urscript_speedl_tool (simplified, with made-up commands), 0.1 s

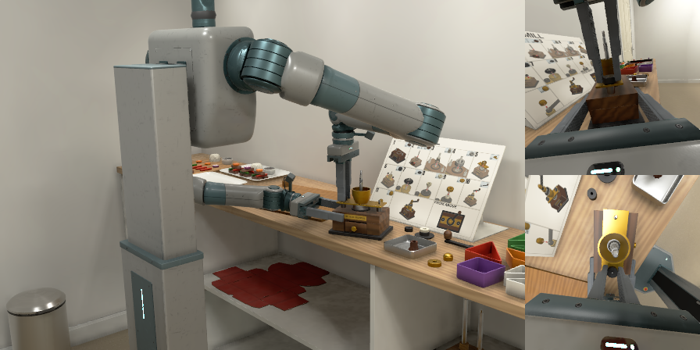R 236 495 1865, 0 100 0, -55 0 -83, 23. L 243 549 1861, 87 9 -48, -48 0 -88, 100. Base. Camera 607, -1 22 98, 100 3 0

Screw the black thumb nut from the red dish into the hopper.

right: speedl(in_tool([0.000, 0.000, 0.000, 0.00, 0.00, 0.00]), a=5)
right: rq_move(179)
left: speedl(in_tool([0.000, 0.000, 0.000, 0.00, 0.00, 0.00]), a=5)
left: rq_move(76)
set_base([0.000, 0.000, 0.00])
